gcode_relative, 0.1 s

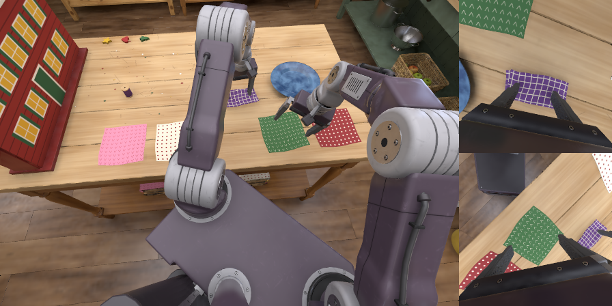R 439 135 92, 5 26 -97, -26 94 24, 110. L 471 393 32, 0 1 -100, -79 62 0, 78. Camera -10 42 698, 34 28 -90, 64 -77 0

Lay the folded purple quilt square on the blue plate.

T2 G91 G1 X0.2 Y-0.1 Z-6.0
